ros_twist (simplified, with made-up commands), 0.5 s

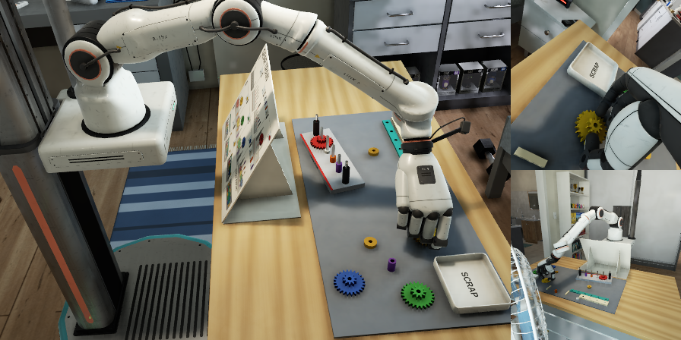R 770 -290 13, 0 0 -100, 0 -100 0, 19, tips 24 38 154, 24 95 157, 9 62 105, -14 57 94, -30 55 85. Base. Camera 427 -1044 842, -2 78 -63, 100 -3 -7

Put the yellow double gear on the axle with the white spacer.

twist: {linear: {x: 0.000, y: -0.001, z: -0.004}, angular: {x: 0.00, y: 0.00, z: 0.00}}
gripper: {position: 0.011}
thumb: {thumb_x: -0.001, thumb_y: -0.002, thumb_z: 0.000}
index: {index_x: 0.002, index_y: -0.014, index_z: 0.000}
middle: {middle_x: 0.000, middle_y: 0.000, middle_z: 0.000}
ring: {ring_x: 0.000, ring_y: 0.000, ring_z: 0.000}
little: {little_x: 0.000, little_y: 0.000, little_z: 0.000}
cmd_vel: {linear: {x: 0.000, y: 0.000}, angular: {z: 0.000}}
